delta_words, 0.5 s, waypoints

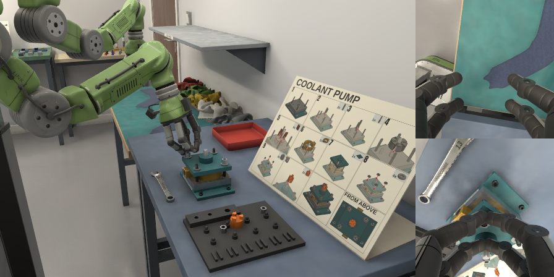R -54 389 872, 33 93 -16, 43 0 90, 0, tips 21 -3 143, 18 8 144, -18 5 143, -18 -5 143. L -283 312 1436, 0 100 0, 86 0 51, 55, tips 19 35 146, 18 -36 146, -18 -35 147, -18 35 146. Base. Camera 481, 0 38 93, 100 1 0

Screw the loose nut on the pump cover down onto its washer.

R right 6 up 1 near 4 ccw 2 open 18t498484504i500510502m500513503r500487503 L right 2 near 1 tipaway 0t500500500i500499500m500500500r500500500 B500500499
